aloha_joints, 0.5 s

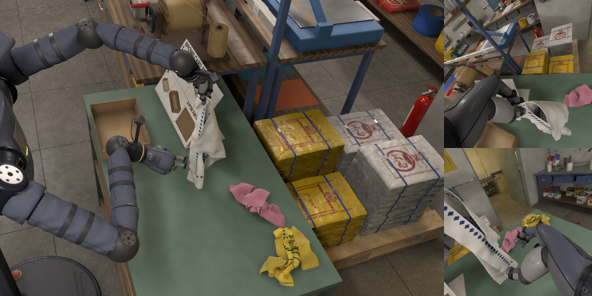R joints 57 29 -73 118 4 -95 143, 575 -52 1141, 62 48 -62, 61 -79 0, 50, tips 15 14 124, 24 79 125, 6 79 125, -10 40 66, -21 39 59. L joints 113 1 -108 53 82 -84 89, 698 32 1293, 5 -7 -100, -79 -61 0, 0, tips 15 -39 125, 25 -48 125, 6 -48 126, -10 -43 56, -22 -42 51. Torso joints 849. Base. Camera 226 -1037 2270, 33 62 -72, 93 -36 11
[1.975, 0.023, -1.888, 0.931, 1.429, -1.470, 1.559, 0.00, 0.015, -0.039, 0.125, 0.025, -0.048, 0.125, 0.006, -0.048, 0.126, -0.010, -0.043, 0.056, -0.022, -0.042, 0.051, 0.999, 0.506, -1.282, 2.063, 0.065, -1.651, 2.497, 0.52, 0.015, 0.014, 0.124, 0.024, 0.079, 0.125, 0.006, 0.079, 0.125, -0.010, 0.040, 0.066, -0.021, 0.039, 0.059, 0.849, 0.000, 0.000, 0.000]

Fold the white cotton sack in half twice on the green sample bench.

[1.975, 0.023, -1.888, 0.931, 1.429, -1.470, 1.560, 0.00, 0.018, -0.066, 0.114, 0.020, -0.037, 0.120, 0.005, -0.036, 0.119, -0.010, -0.042, 0.056, -0.021, -0.041, 0.051, 0.999, 0.507, -1.282, 2.064, 0.065, -1.651, 2.497, 0.52, 0.015, 0.014, 0.124, 0.024, 0.080, 0.125, 0.006, 0.079, 0.125, -0.010, 0.040, 0.065, -0.021, 0.039, 0.059, 0.849, 0.000, 0.000, 0.000]
